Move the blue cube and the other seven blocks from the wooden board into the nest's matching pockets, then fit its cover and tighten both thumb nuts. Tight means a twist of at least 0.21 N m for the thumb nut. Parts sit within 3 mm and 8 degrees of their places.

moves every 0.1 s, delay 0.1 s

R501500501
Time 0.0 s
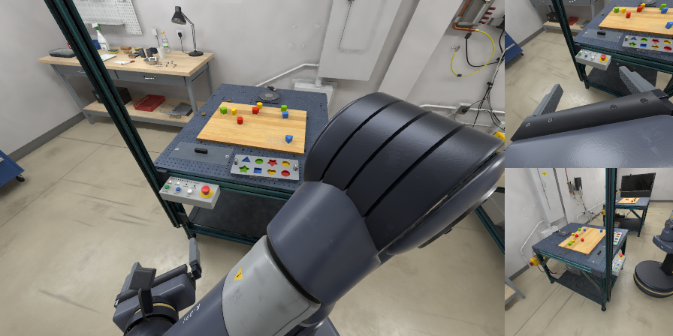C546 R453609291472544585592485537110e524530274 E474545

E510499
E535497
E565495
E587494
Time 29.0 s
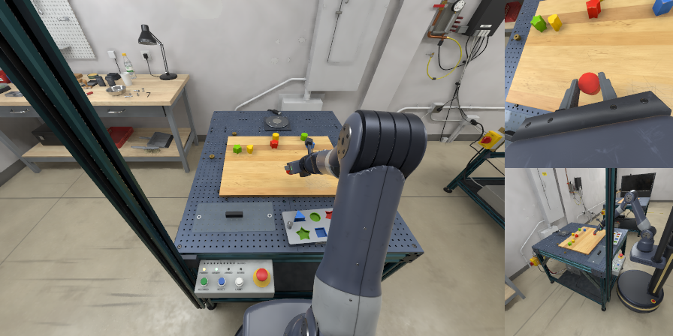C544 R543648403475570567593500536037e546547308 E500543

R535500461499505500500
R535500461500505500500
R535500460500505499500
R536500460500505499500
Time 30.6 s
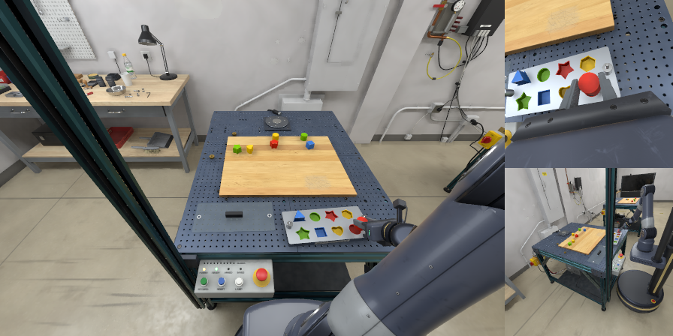C544 R596658342490570570599501513037e571540280 E500543

R500504500
hold
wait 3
R499500501
hold
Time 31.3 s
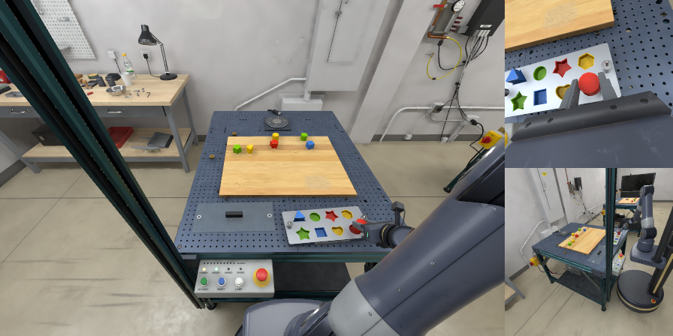C544 R596660342490571570599500513037e573542282 E500543

hold
hold
R499500500
R497500501499500499500
R495501501
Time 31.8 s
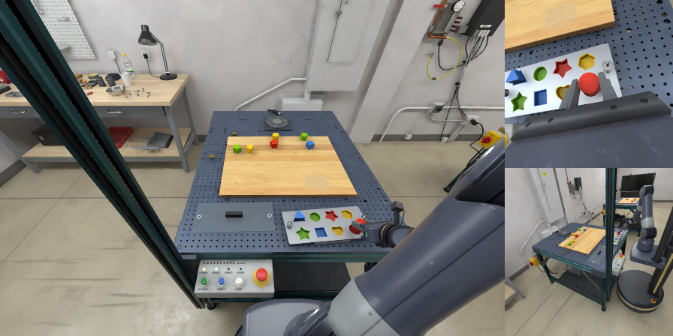C544 R596660343490571570599500513037e573542282 E500543

R497502500
R499504500
R500504500
R500504500
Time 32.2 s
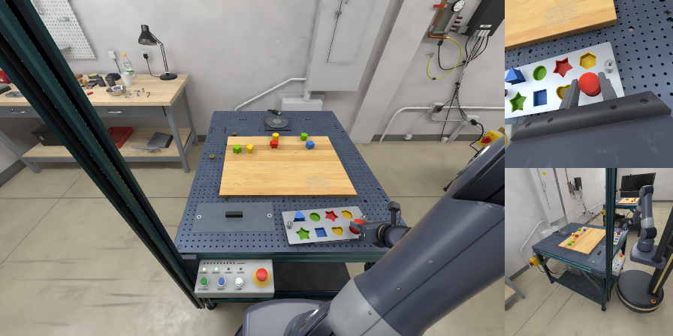C544 R595661343491571570599500513037e573542283 E500543

R500505499
R500505499
R499505500
R500505500
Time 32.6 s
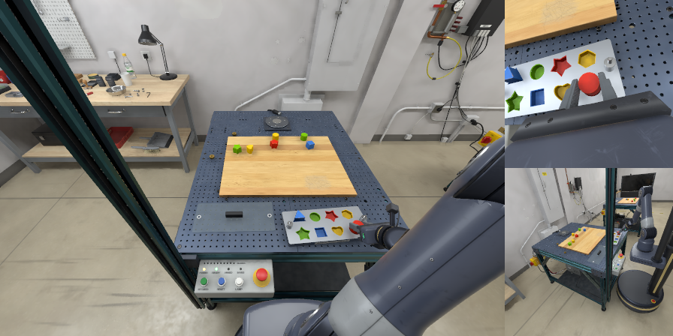C544 R595663343491571570599500513037e575543284 E500543

R500505500
R500505499
R500505499
R500504500
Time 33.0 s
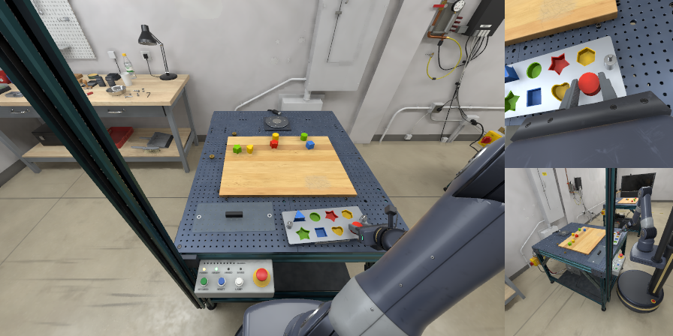C544 R595666343491571570599500513037e577545286 E500543

hold
hold
R500500500500500500500
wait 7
R500500500500500500514
R500500500500500500509
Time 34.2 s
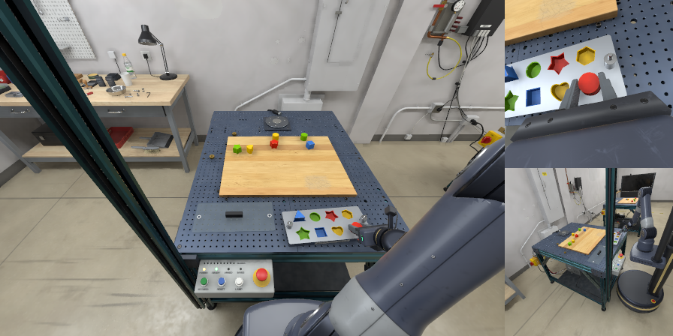C544 R595666343490571570599500513037e578545286 E500543

hold
hold
R500498500
R499491500
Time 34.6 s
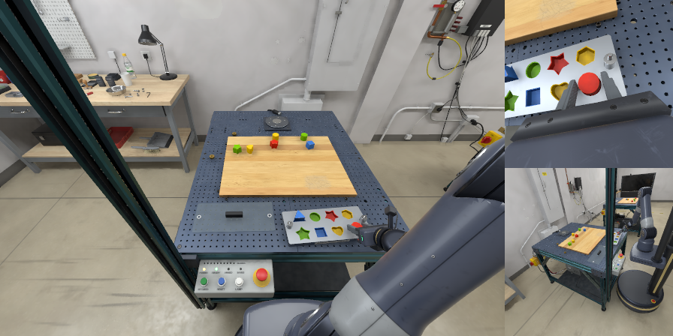C544 R595666343490571570599500513046e578545286 E500543

R498482501500500500513
R492475508
R485473518
R475479529500499500500
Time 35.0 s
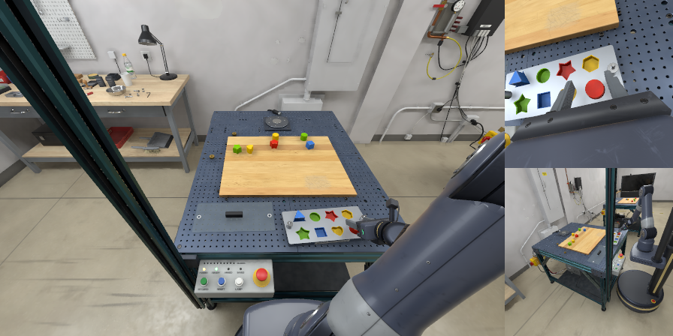C544 R592658346491571570599500513059e571541283 E500543

R468488536500498500500
R466495540501498500500
R465498541501498500500
R466500539501497500500
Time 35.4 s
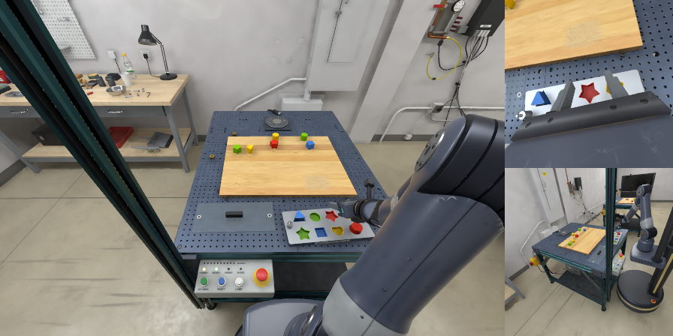C544 R579653362489571570599500516059e561539287 E500543

R465500540501497500500
R465500540501497501500
R465500541501497501500
R466500540501497500500
